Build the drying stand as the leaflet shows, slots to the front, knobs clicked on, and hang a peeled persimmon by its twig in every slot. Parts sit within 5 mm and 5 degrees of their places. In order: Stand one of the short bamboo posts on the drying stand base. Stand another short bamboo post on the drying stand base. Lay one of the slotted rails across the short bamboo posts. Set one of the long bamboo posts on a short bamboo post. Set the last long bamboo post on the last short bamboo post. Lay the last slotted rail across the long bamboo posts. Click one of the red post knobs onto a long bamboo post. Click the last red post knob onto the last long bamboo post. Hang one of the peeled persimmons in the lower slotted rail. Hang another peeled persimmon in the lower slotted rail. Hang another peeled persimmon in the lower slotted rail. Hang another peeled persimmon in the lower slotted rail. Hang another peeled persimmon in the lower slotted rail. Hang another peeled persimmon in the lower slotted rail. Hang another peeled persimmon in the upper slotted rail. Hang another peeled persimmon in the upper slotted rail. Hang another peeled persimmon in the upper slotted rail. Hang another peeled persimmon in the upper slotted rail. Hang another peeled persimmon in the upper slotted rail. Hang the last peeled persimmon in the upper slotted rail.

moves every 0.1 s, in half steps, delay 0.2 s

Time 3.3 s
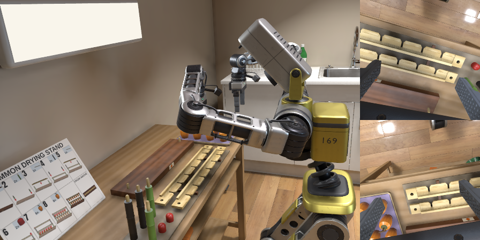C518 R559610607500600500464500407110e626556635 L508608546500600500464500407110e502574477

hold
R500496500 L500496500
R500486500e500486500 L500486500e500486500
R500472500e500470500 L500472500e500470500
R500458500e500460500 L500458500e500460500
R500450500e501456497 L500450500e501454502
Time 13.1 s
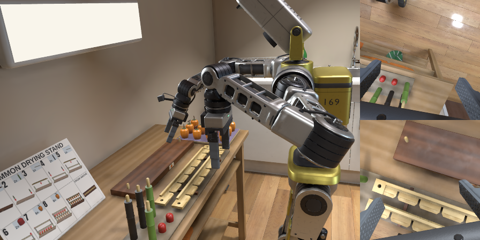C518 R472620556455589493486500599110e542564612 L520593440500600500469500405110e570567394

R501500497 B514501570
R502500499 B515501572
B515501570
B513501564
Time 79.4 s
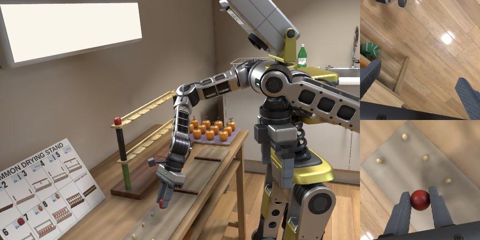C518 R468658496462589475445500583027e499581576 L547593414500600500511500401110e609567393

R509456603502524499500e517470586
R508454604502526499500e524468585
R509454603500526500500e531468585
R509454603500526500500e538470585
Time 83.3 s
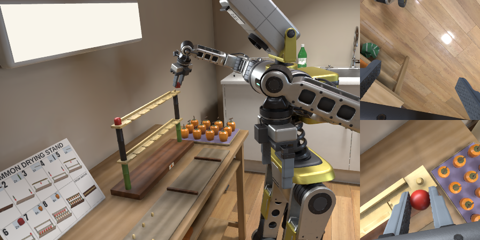C518 R485589665468589533572500569027e570566648 L547593414500600500511500401110e609567393

R494518509
R498518504
R500518500
R501516497
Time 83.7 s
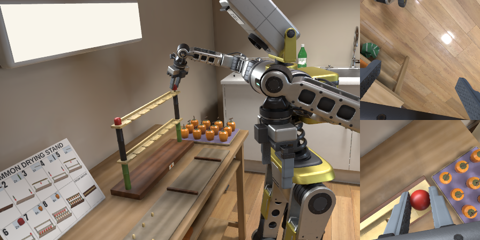C518 R481593669468589533572500569027e567565648 L547593414500600500511500401110e609567393

R500516500
R500518500
R501520502
hold
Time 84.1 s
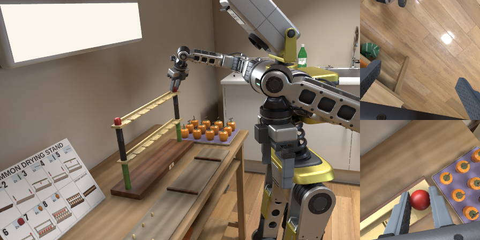C518 R481595669468588534572500569027e568565648 L547593414500600500511500401110e609567393

hold
R501510502
R501500502
R499492503
R501488502
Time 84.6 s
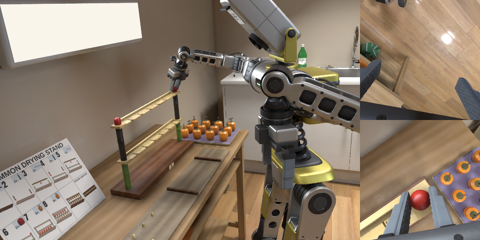C518 R481595669468589533572500569027e568566648 L547593414500600500511500401110e609567393

R500488500
hold
hold
hold
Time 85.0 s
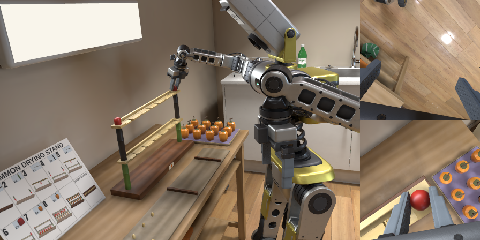C518 R481594669468589533572500569027e567565648 L547593414500600500511500401110e609567393

R502506499
R502512499
R500510500
hold
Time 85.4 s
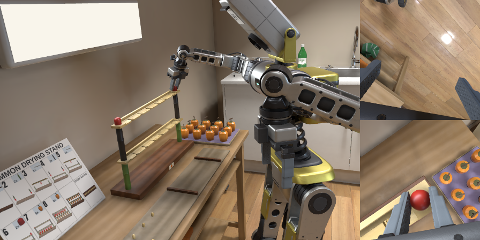C518 R481595669468589533572500569027e568565648 L547593414500600500511500401110e609567393

hold
R500502500502500499535
hold
R500502500499500498500
hold
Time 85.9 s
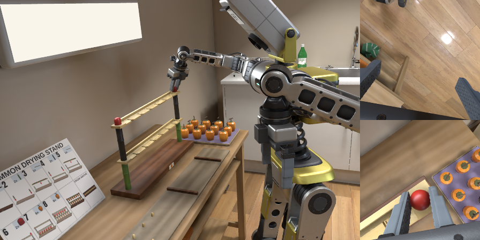C518 R481595669468589533572500569041e568565648 L547593414500600500511500401110e609567393

R500500500
hold
hold
hold
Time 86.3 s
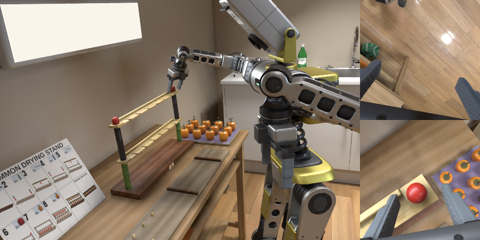C518 R481596669469589533572500569062e568565648 L547593414500600500511500401110e609567393

hold
Re503490501 Le499500498
R504488495
R512464485
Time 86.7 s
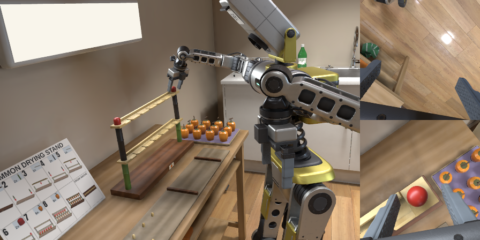C518 R481595669469589533572500569062e568564648 L547593414500600500511500401110e609567393

R512450478499496503500
R507464474496486505500
R501484468493476507500
R498494463488468510500
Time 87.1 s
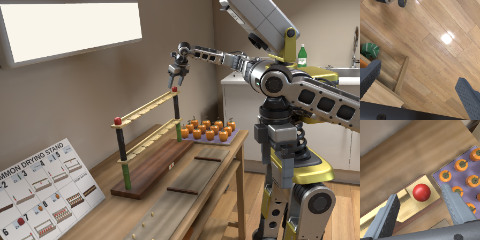C518 R483589666468589532572501570062e568564648 L547593414500600500511500401110e609567393

R493496457486462511500
R495496451484456513500
R495496448485454514500
R497496447485454514500
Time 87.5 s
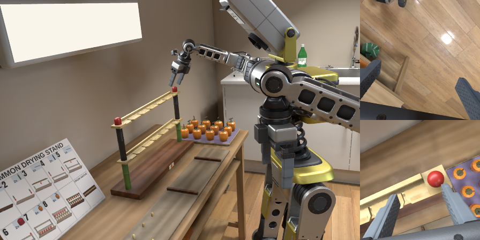C518 R482586657454588514550513586062e575566648 L547593414500600500511500401110e609567393

R496496446483454514500
R497498447483456514500
R498500449485456514500
R501500450485454514500
